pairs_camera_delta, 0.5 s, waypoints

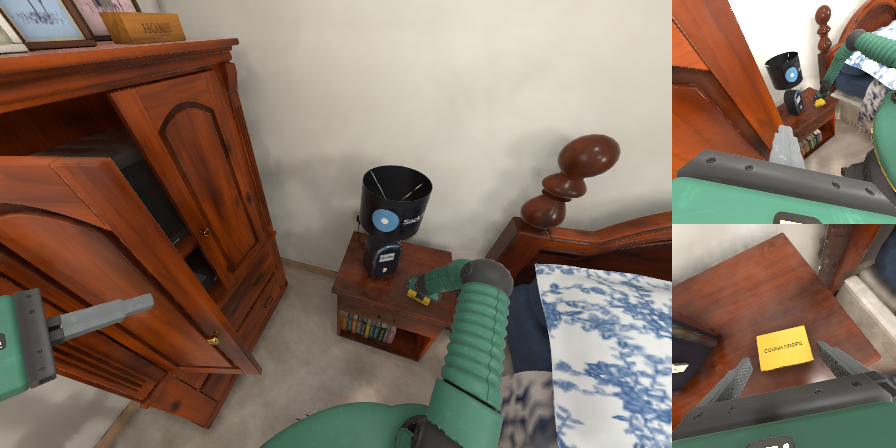R 385 306 1013, 26 37 89, 84 37 -40, 110. L -318 130 368, 57 -11 82, 49 84 -23, 0. Base. Camera 991, 0 -74 -67

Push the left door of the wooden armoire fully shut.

R: position x=-25 y=-18 z=-83 rotation rx=-0.3 ry=+0.0 rz=+0.1 | L: position x=-1 y=+0 z=+0 | base forward=+0 left=+0 turn_left=+0.0
